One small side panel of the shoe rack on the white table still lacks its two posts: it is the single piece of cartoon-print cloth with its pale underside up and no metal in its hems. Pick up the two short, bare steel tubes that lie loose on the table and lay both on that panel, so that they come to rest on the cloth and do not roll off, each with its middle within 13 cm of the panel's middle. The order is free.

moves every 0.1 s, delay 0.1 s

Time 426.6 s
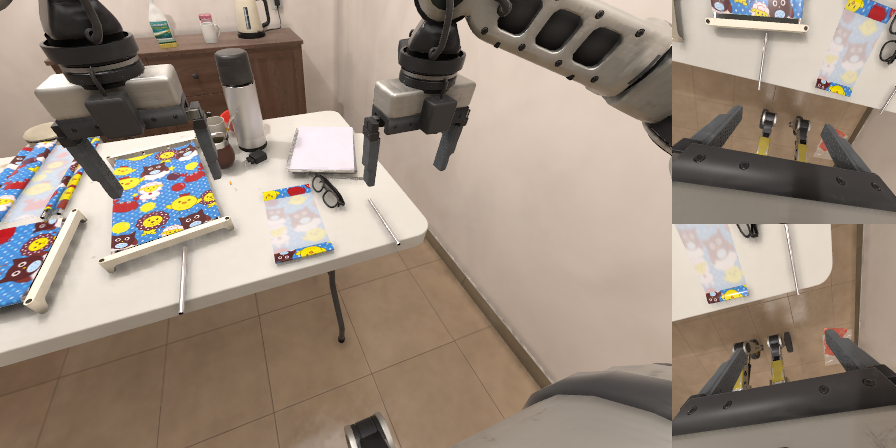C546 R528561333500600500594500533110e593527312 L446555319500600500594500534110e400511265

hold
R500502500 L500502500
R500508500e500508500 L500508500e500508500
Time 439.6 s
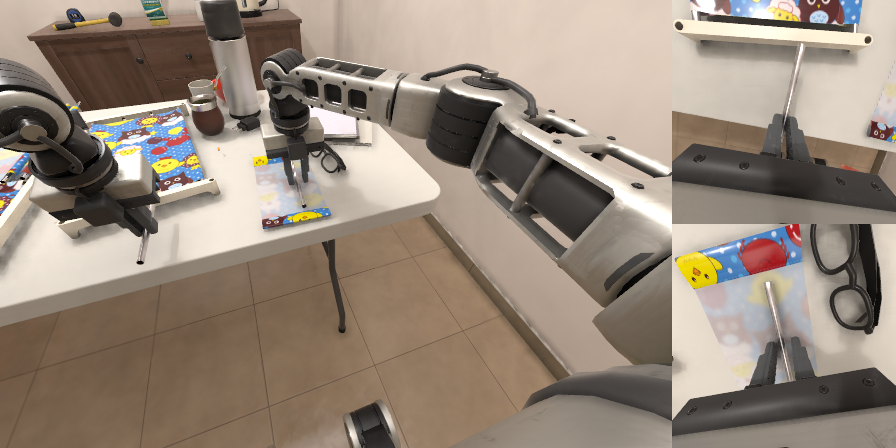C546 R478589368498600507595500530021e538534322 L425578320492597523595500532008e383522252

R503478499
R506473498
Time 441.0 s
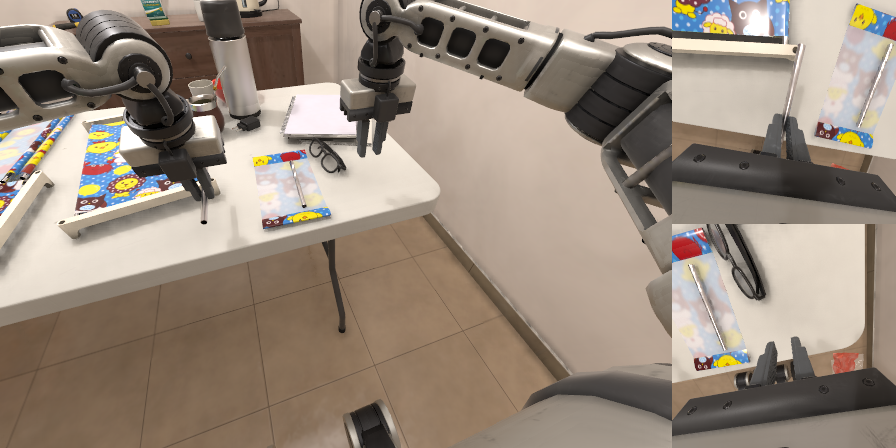C546 R517570363497600507595500532021e577528319 L446572336492597523595500531008e401519271

R523504497 L531505533501501500500
R518503498 L529509533
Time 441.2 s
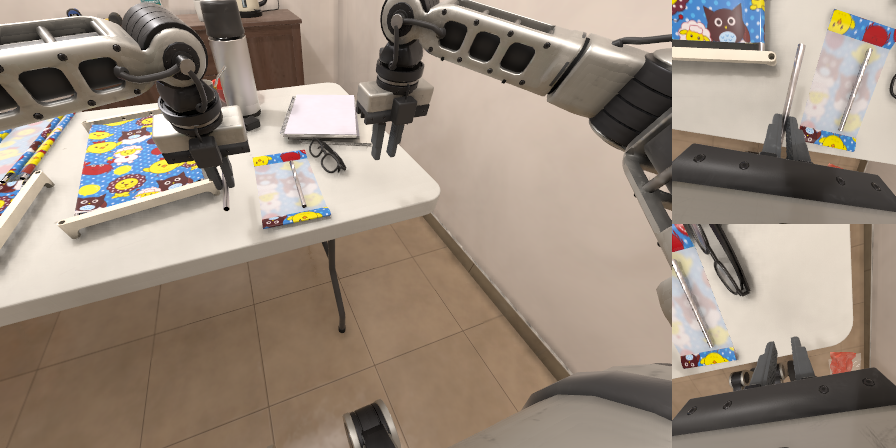C546 R525571362497600507595501532021e584529316 L455572345492597522595500530008e414520279

R513502499 L526513531
R508502499 L523516527
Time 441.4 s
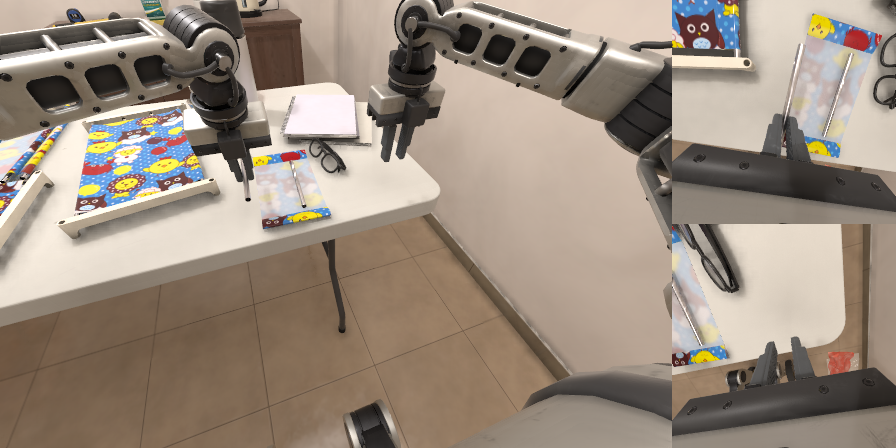C546 R527571361497600506595501532021e585529315 L459574350493597523595500530008e419521281

L517519522501501500500
R501500500 L511521516
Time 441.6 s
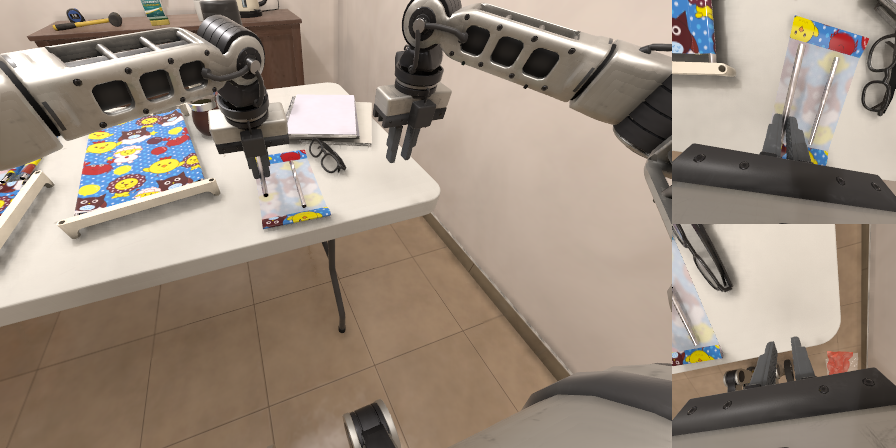C546 R529572361497600506595501532021e587529314 L465577356493597523595500530008e427524284

L506520511
L504518507
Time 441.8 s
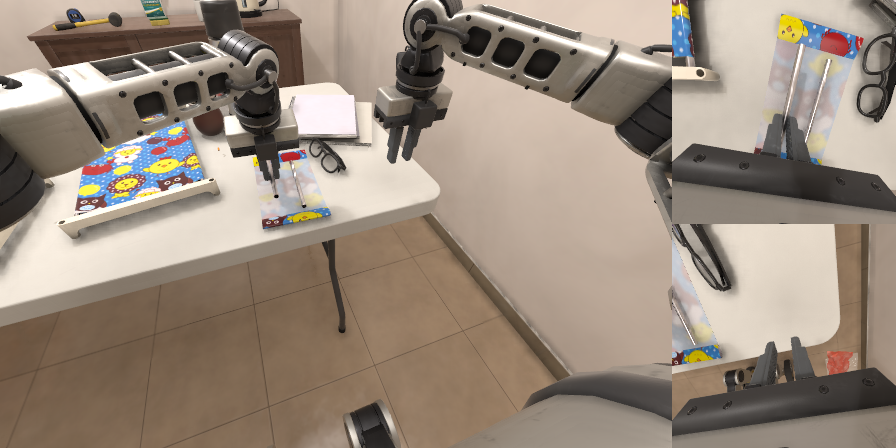C546 R529572361497600506595500532021e587529314 L467581360493597523596500529008e433527286

L502513503
L501508501
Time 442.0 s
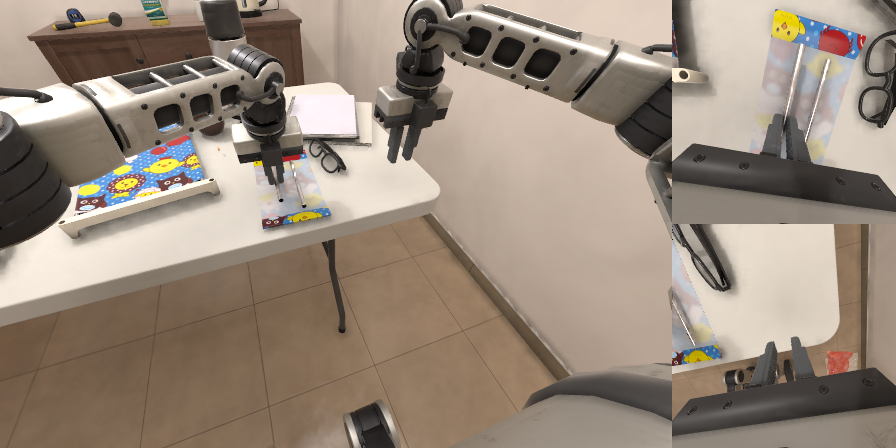C546 R530572361497600506595500532021e587529314 L468586361493597523596500529008e436530286

L500503500
hold
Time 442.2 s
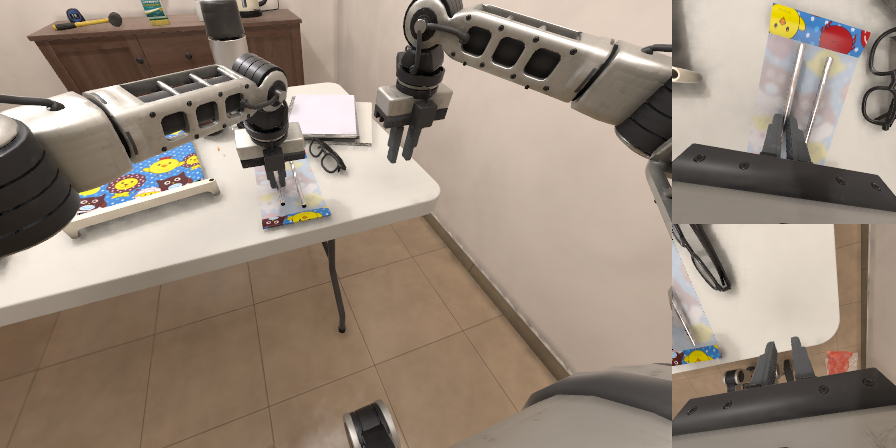C546 R530572361497600506595500532021e587529314 L469587361493597524596500529008e436530286

hold
hold
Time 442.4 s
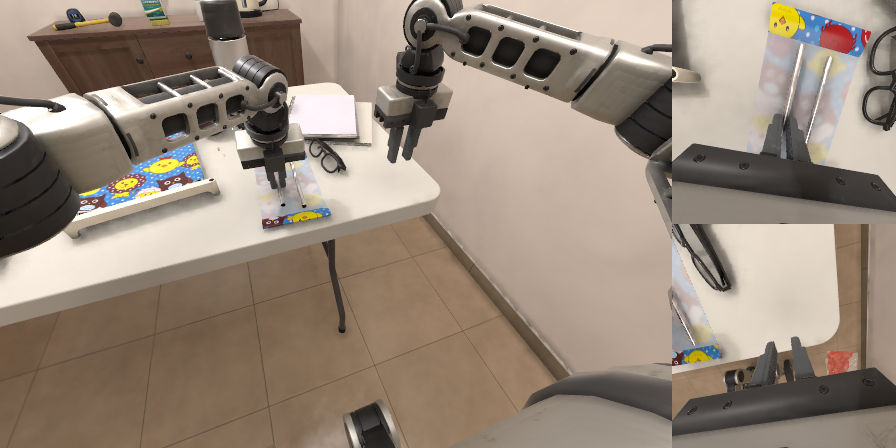C546 R530572361497600506595500532021e587529314 L469587361493597524596500529008e436530286

L500501500
L500502500
L500504500
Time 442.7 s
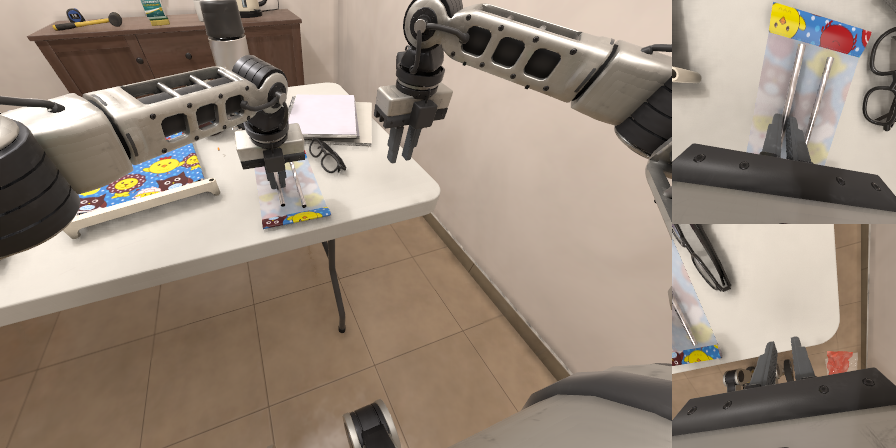C546 R530572361497600506595500532021e587529314 L469588361493597524596500529008e436530286

L500505500
L500505501
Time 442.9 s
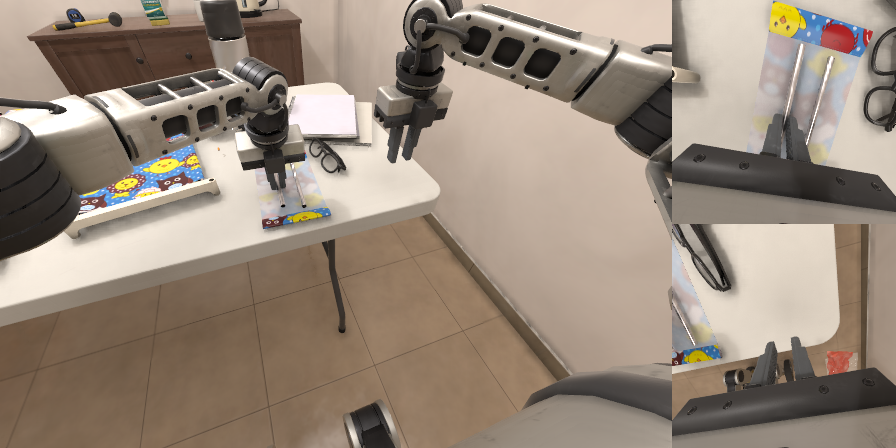C546 R530572361497600506595500532021e587529314 L469589361493597524596500529008e436531286

L501505501
L501505500
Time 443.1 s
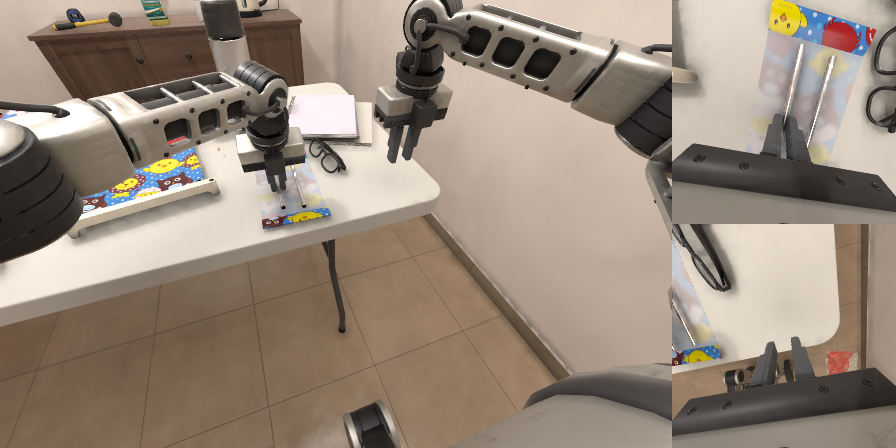C546 R530572361497600506595500532021e587529314 L469589361493597524596500529008e436531286

L500503500
hold
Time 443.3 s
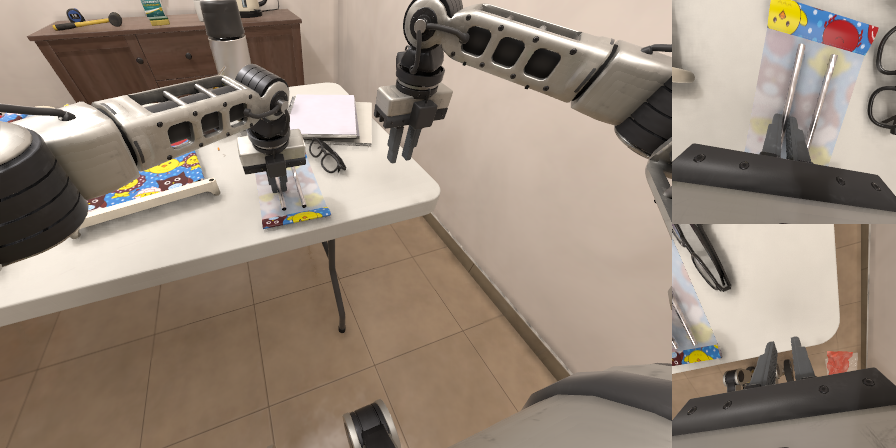C546 R530572361497600506595500532021e587529314 L469591361493597524596500529008e436532286

L500500500
hold
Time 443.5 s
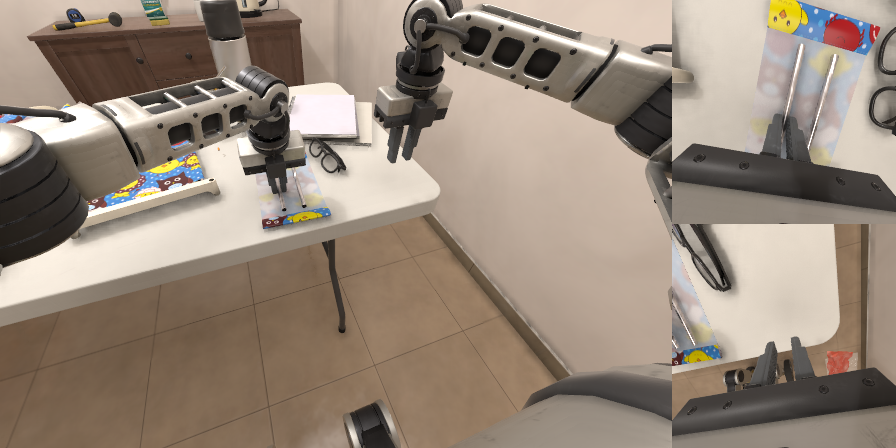C546 R530572361497600506595500532021e587529314 L469591361493597524596500529008e436532286

hold
L500500500500500500513
hold
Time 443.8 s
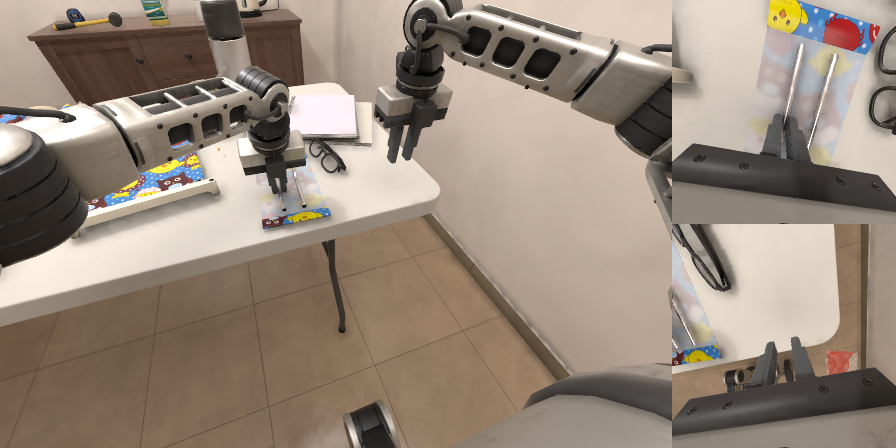C546 R530572361497600506595500532021e587529314 L469591361493597524596500529016e436532286

hold
hold
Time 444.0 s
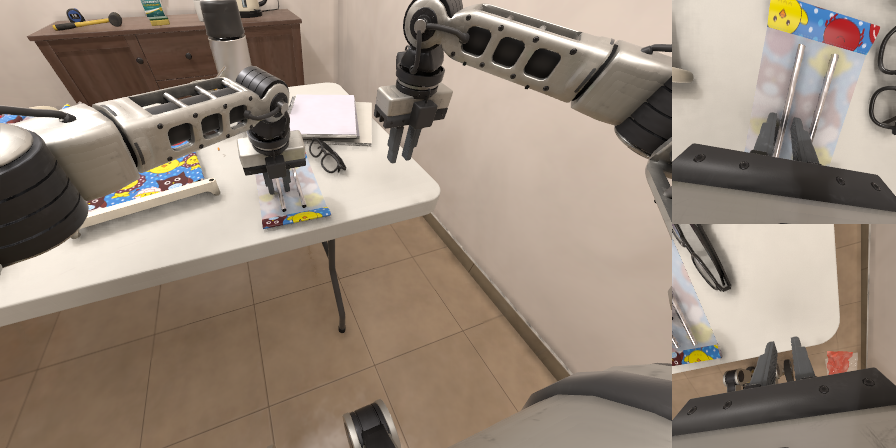C546 R530572361497600506595500532021e587529314 L469591361493597524596500529021e436532286

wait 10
L500497500
L500494499
L501489498
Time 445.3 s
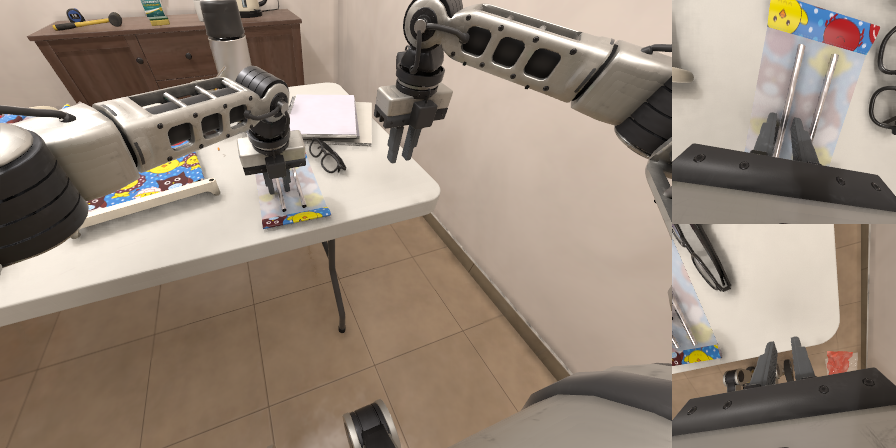C546 R530572361497600506595500532021e587529314 L469590361493597524596500529021e436531286

L501485498
L500483498
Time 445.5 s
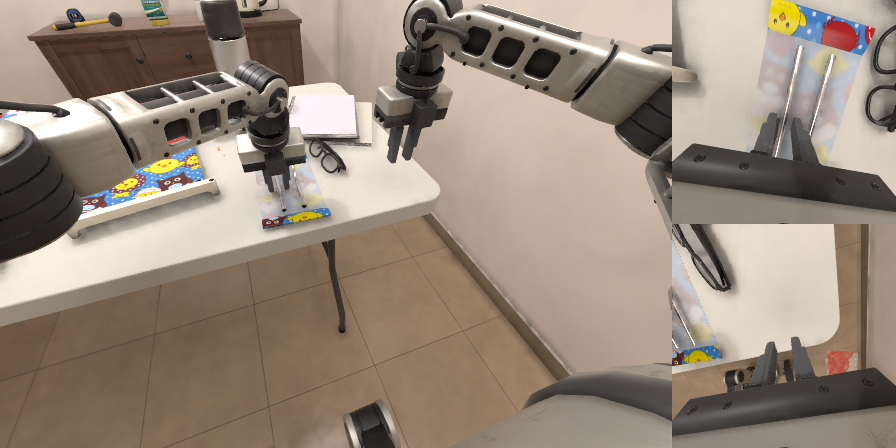C546 R530572361497600506595500532021e587529314 L469587361493597524596500529021e436529286

L500484499
L500488499
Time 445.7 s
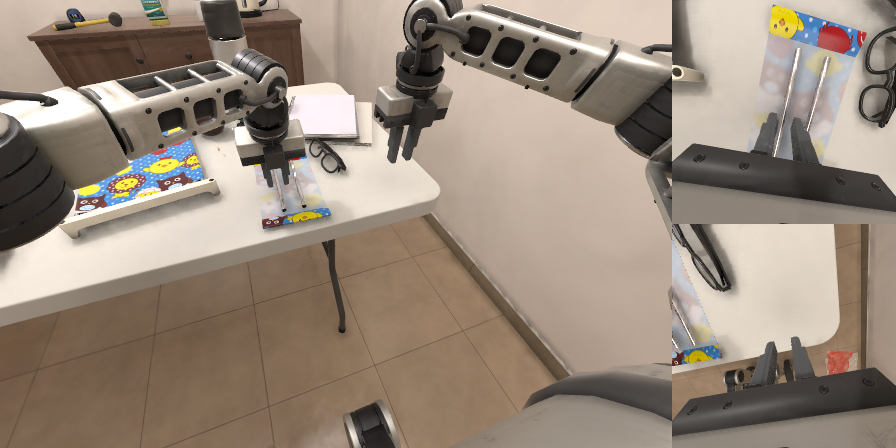C546 R530572361497600506595500532021e587529314 L469584361493597524596500529021e435527286

L501492499
L500495499
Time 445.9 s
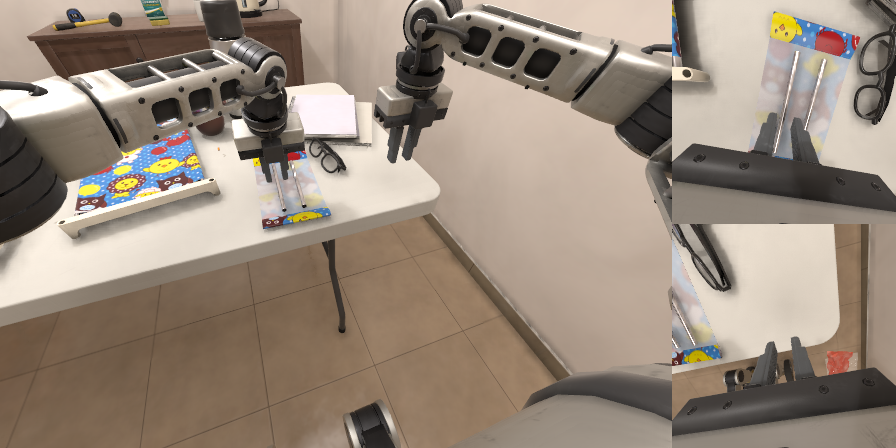C546 R530572361497600506595500532021e587529314 L469581360493597524596500529021e435527286

hold
L500500500
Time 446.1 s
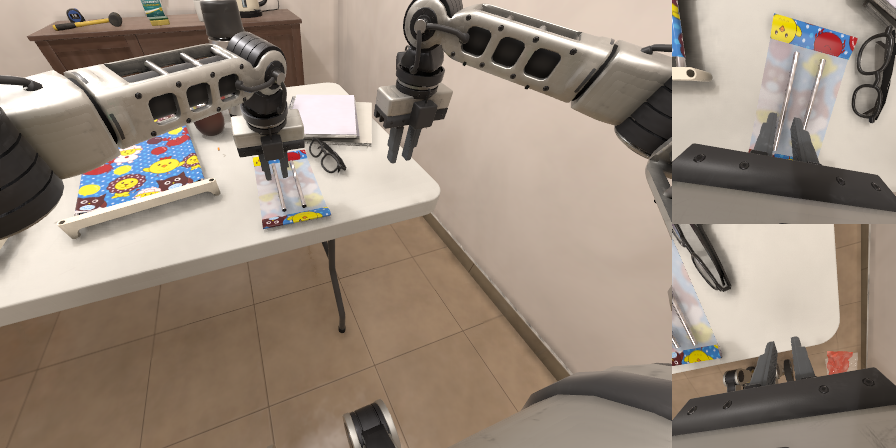C546 R530572361497600506595500532021e587529314 L469581360493597524596500529021e435526286

hold
R500500500500500500540 L500500500500500500540
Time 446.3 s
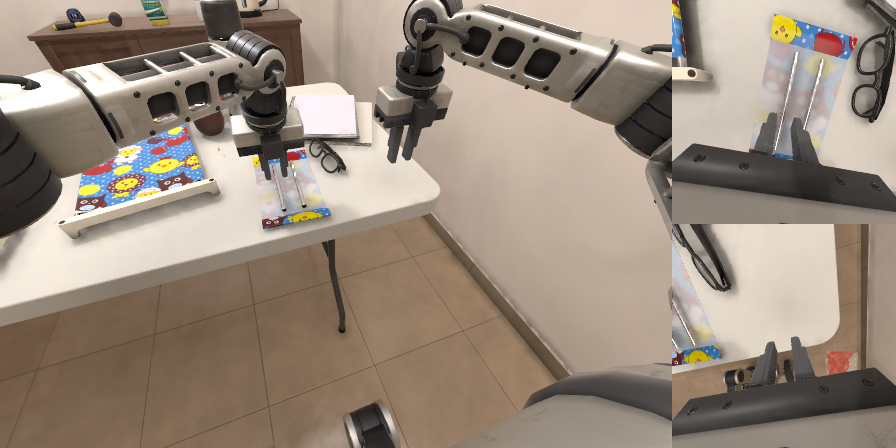C546 R530572361497600506595500532021e587529314 L469581360493597524596500529021e435526286

R500500499500500500540 L499497498499500500540
R500499498500500500540 L498493496499500500540
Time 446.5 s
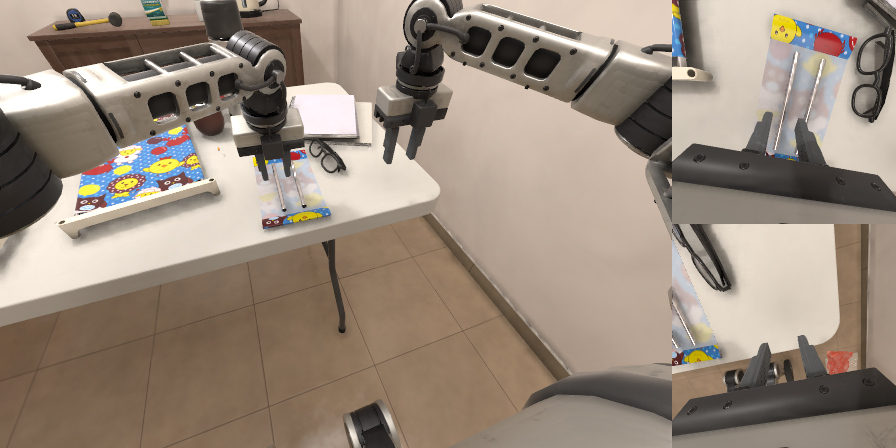C546 R530572361497600506595500532061e587529314 L469580360493597523596500529061e435526286

R500497497500500500540 L494487492499500499540
R500495495500500500532 L490483487498500499537
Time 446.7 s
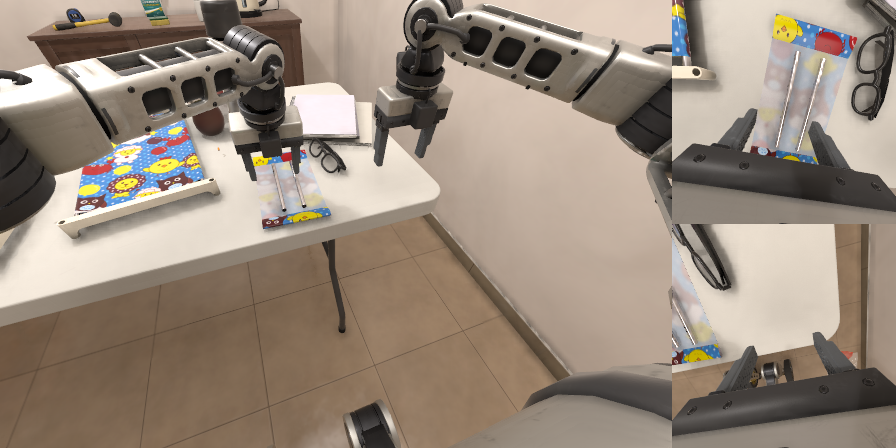C546 R530571360497600506595500533102e587529314 L468578358493597522596500529101e432525285

R501494494 L485480481497499499500
R501493493 L481480476496499499500
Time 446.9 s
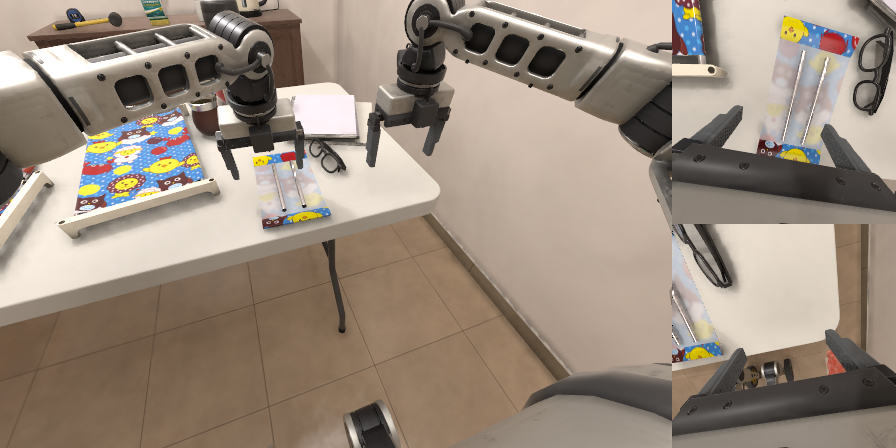C546 R530570359497600506595500532110e588529314 L466575356494598521596500529110e430523285

R501492492 L476481471496499499500
R501491491 L473484468496499499500
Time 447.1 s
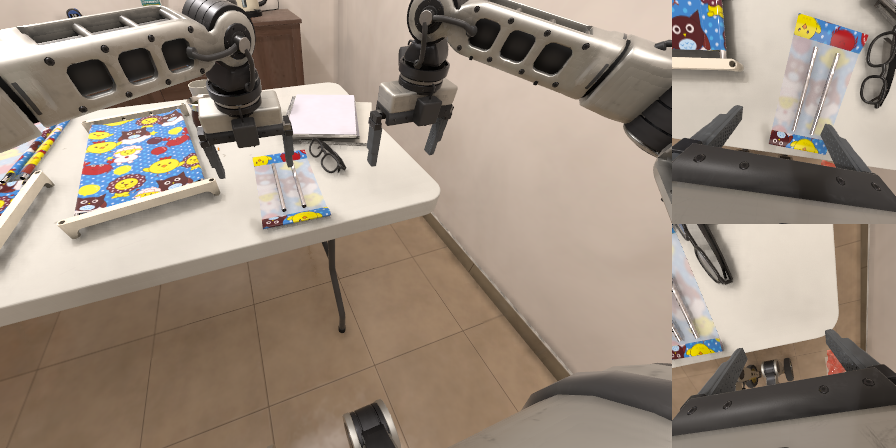C546 R530568357497600506595500533110e589528313 L460569349495598518595500530110e420520281

R501491491 L471486467496499499500
R501491491 L471489468496499499500
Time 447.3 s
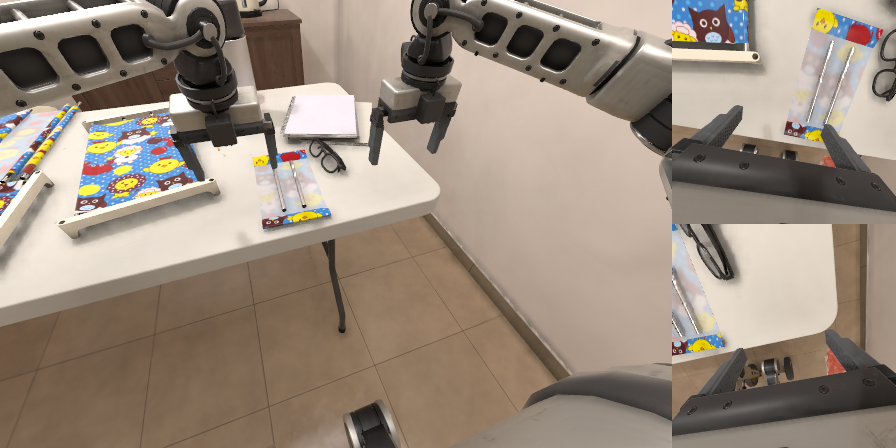C546 R530566356497600506595500532110e590527313 L454566342495599516595500531110e411518277

R501492491 L472491469496499499500
R501493492 L474493471496499499500e472494479
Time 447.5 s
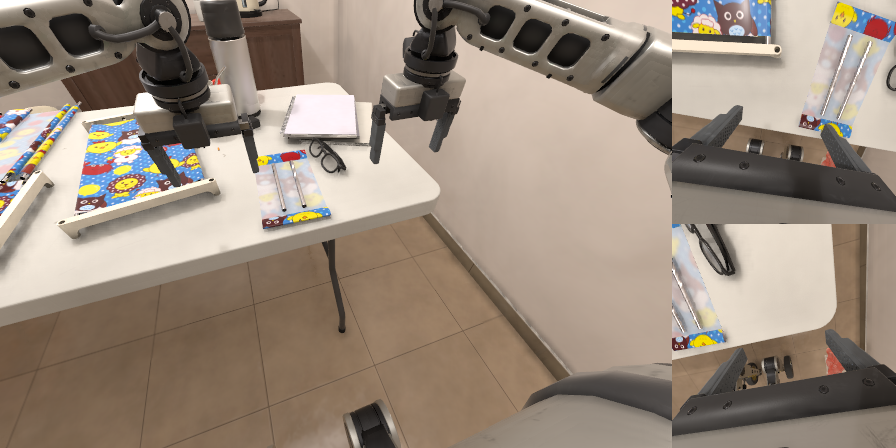C546 R530565354497600506595500532110e591527312 L448564335496599513595500531110e404517273

R501493493 L478496474496499499500
R501494495 L482498478497499499500
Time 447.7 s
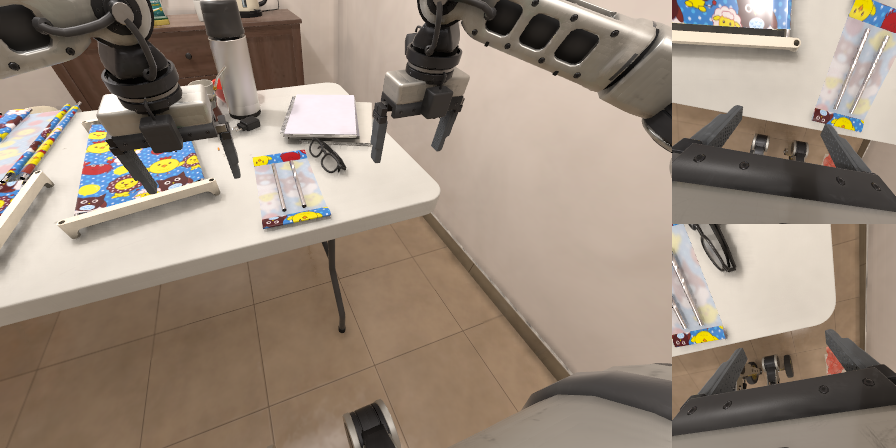C546 R531563352497600506595500532110e591526312 L443563329497599511595500532110e399516268

R500496496 L487498485498499499500
R500498498 L492498492
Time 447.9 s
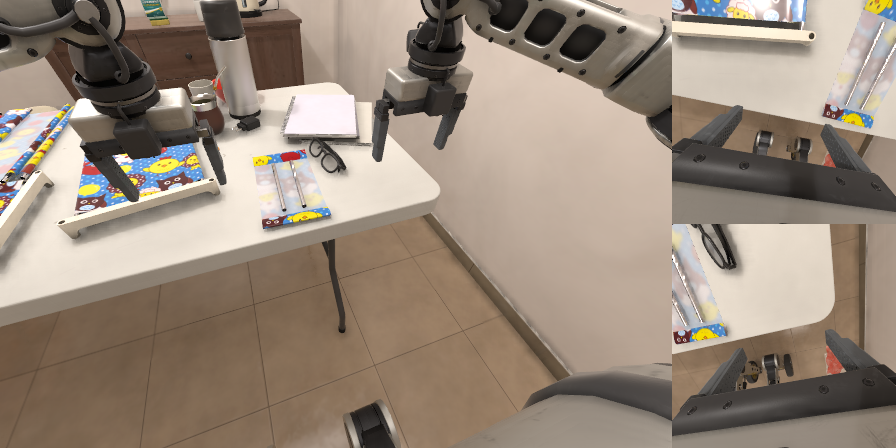C546 R531562351497600506595500532110e592526311 L441563326497600510595499532110e396516266

R500499499 L496499497499500500500
hold
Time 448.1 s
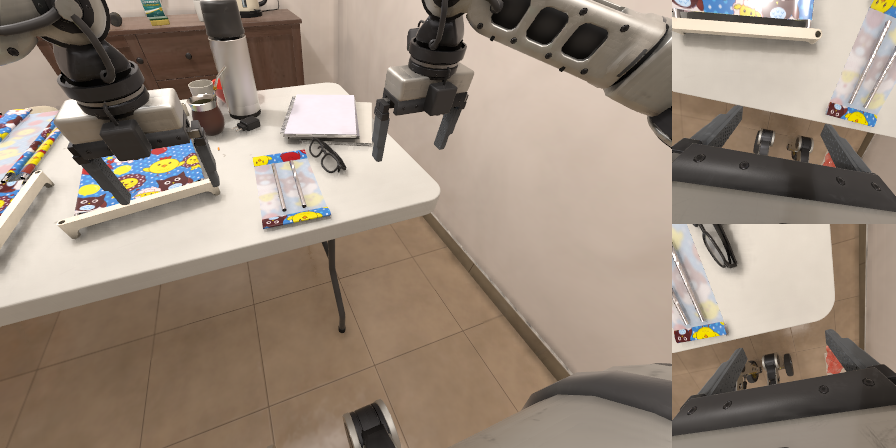C546 R531562351497600506595500532110e591526311 L439562325497600509594499533110e395516265

hold
hold
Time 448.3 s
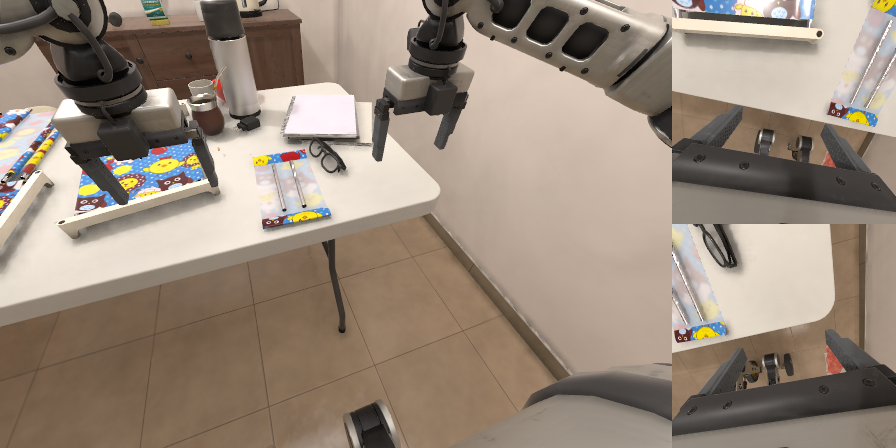C546 R531562351497600506595500532110e591526311 L439562325497600509594500533110e395516265

hold
hold
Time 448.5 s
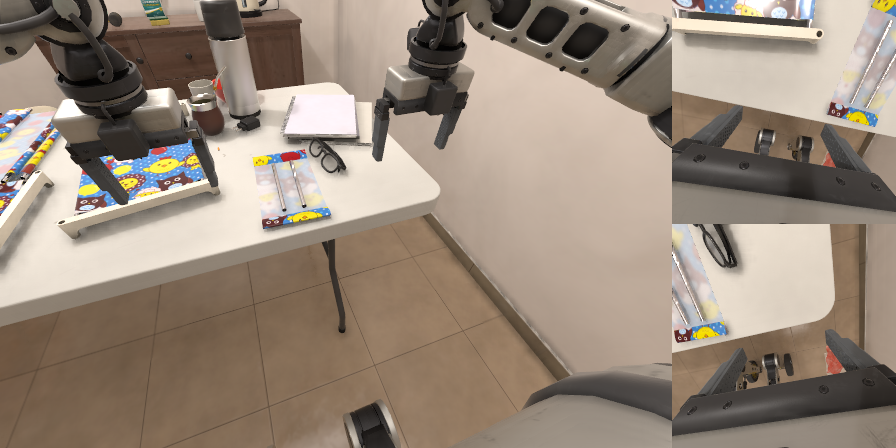C546 R531562351497600506595500532110e591526311 L439562325497600509594500533110e395516265

hold
hold
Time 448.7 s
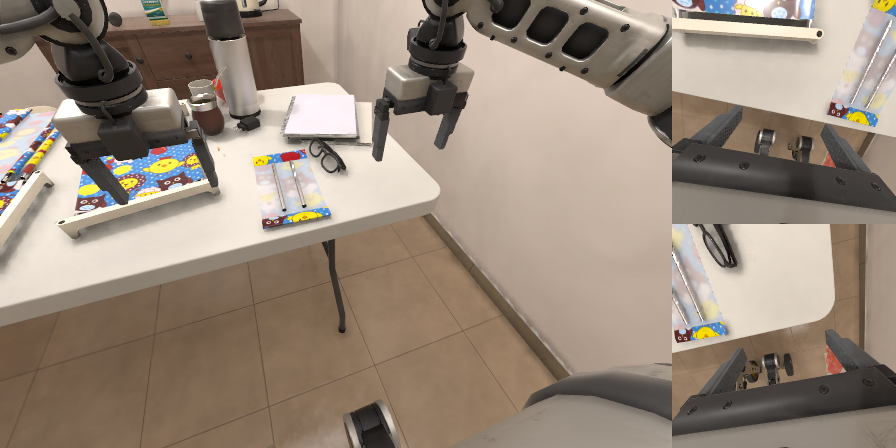C546 R531562351497600506595500532110e591526311 L439562325497600509594500533110e395516265

hold
hold
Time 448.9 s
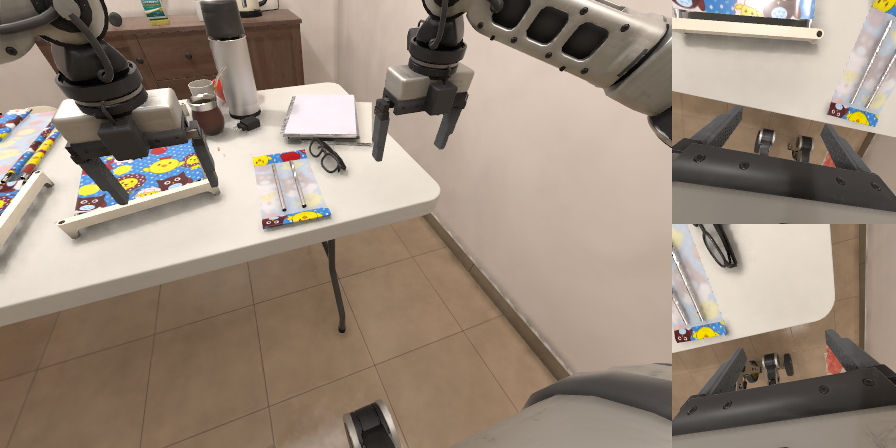C546 R531562351497600506595500532110e591526311 L439562325497600509594500533110e395516265

done
